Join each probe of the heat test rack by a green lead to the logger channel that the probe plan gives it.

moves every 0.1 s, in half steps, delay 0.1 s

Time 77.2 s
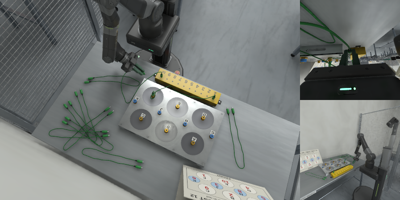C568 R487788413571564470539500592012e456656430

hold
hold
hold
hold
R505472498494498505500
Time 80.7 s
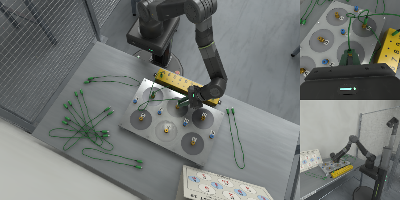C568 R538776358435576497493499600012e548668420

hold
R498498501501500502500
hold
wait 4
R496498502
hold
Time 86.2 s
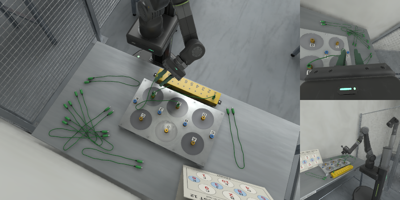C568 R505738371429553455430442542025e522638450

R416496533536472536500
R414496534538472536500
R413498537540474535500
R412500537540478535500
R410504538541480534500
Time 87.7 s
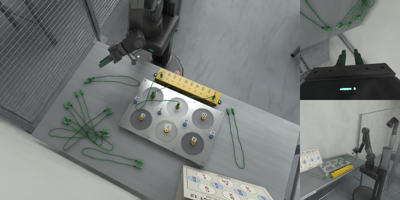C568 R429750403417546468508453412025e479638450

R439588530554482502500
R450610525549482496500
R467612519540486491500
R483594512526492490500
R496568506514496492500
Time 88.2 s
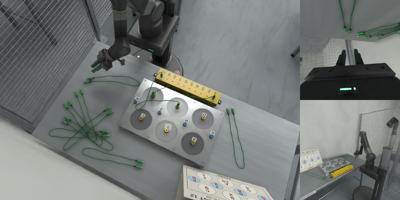C568 R416774409422558478522493403025e458650438

R502546504508500492500
R501528502
R503514501502500499500
R503506503
hold
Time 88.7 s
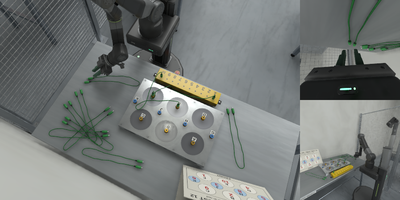C568 R415787410425564482524500403025e451659430

R501500502
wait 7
R503498501
hold
R503498501
hold
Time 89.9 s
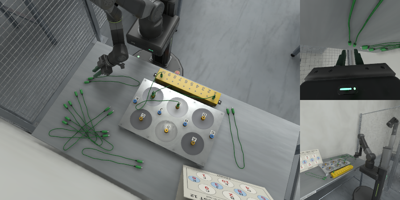C568 R415787410425564482524500403025e451659430

hold
R491506500499502498500
R479514496
R468528492500504500500
R463538490500506500500
R473534493
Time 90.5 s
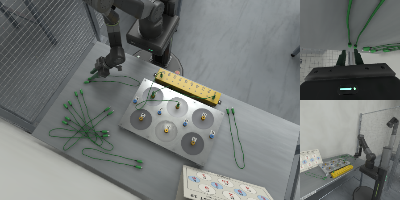C568 R410792408425564484521500402025e447662429

R488522499
R498512501
R500508500
hold
R501502502500500500475
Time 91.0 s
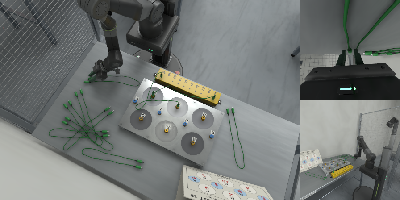C568 R407797407425565484520500402025e442668427

hold
hold
hold
hold
R501500502
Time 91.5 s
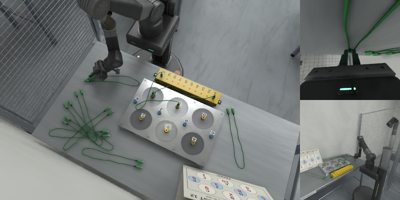C568 R407797407425564484520499402012e442669426

hold
R503496503
R505488502
R508472503
R513460505
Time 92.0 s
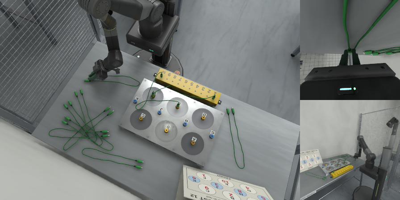C568 R407794408425565485520500402012e444666428

R515460504
R512466501
R505480502
hold
R501498502
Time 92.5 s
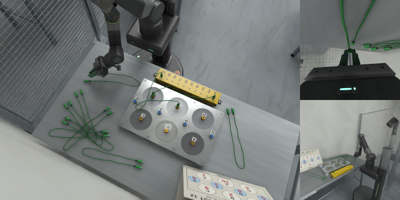C568 R410787408425565485520500402012e449659431

hold
R503494501
R503470501495500504500
R504440500488504508500
R515414500476512506500
R528402499465518505500
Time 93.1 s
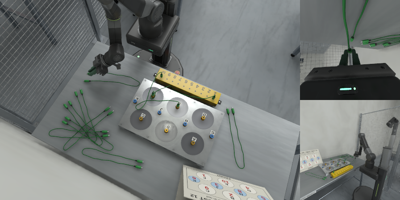C568 R410780408423562483519496402012e453654435

R540414495460522503500
R547436497459524496500
R551454497459524492500
R553462496459524492500
R557470496460524489500
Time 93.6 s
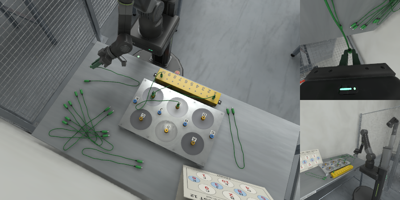C568 R421760407420555478498460408012e472641446

R562476496459522487500
R564480496460522485500
R566482495460522485500
R568486496460520483500
R570490495461518482500
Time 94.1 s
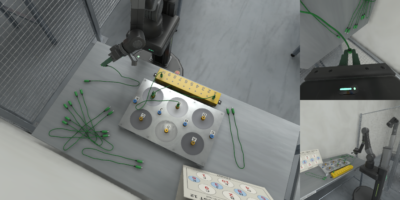C568 R438753405421555474473430433012e487636451

R570490495461520480500
R571492492460520479500
R572494494462518478500
R572496494463518477500
R572498494463520475500
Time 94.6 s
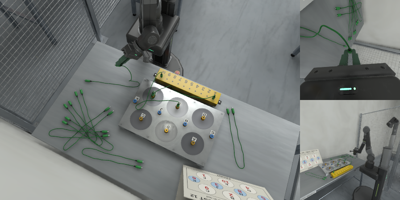C568 R460751403427559465447419474012e501633458

R572498494464520474500
R570500495466520473500
R570502495466522473500
R572502494468522473500
R572502494469522470500
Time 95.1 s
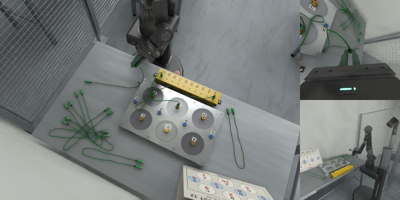C568 R478751402433562459429430510012e507632462

R567504494471524469500
R566506495474526470500
R566508497474528470500
R566510497475528469500
R564510496478530470500
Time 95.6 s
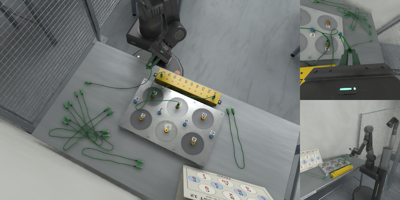C568 R498752400441568456421459545012e514632464

R562512496479532472500
R563516498479534472500
R560518497481534471500
R560522497483536472500
R565530497485536476500
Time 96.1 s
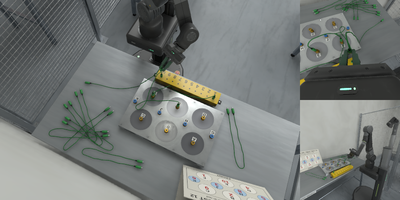C568 R516756399447574459433492574012e523634462

R568554500490536483500
R564576500496534491500
R542578501502520499500
R516566502507508506500
R501546502507502506500
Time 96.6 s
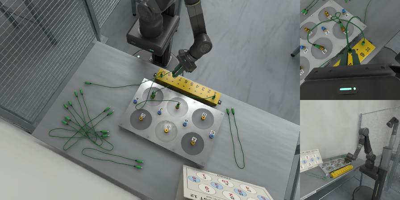C568 R532772399444577470458505591012e543645450

R499530503504500505500
R499518503503500503500
R498510501
hold
hold
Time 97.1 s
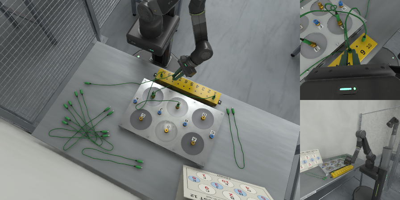C568 R533780399441576474460500591012e550652444

hold
hold
hold
hold
R498500501
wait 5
R496500500
hold
hold
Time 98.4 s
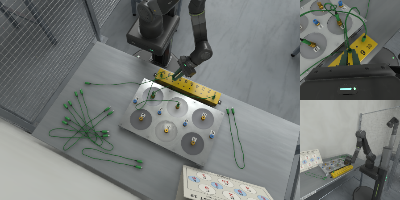C568 R532781399441576474459500591012e549652444

hold
hold
R498506501
R496512500498500501500
R496512500
R498510501
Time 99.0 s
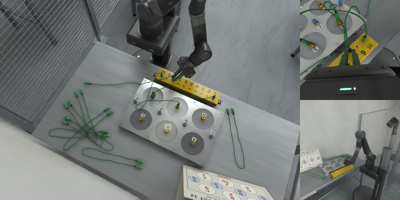C568 R532783399441576473459500591012e550653443

R498508501
R498510501
R498512501
R498516501
R498520501
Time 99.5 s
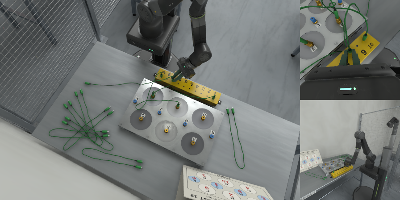C568 R532785399440576473459500591012e552655441

R498522501
R498516501
hold
R498506501
R498498501
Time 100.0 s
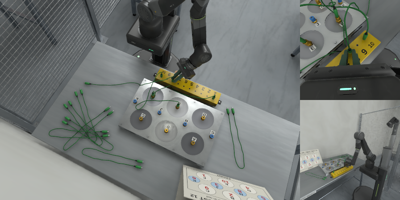C568 R532786399439575473459500591012e554657440

hold
R498496501
hold
hold
R498502501
R498506501
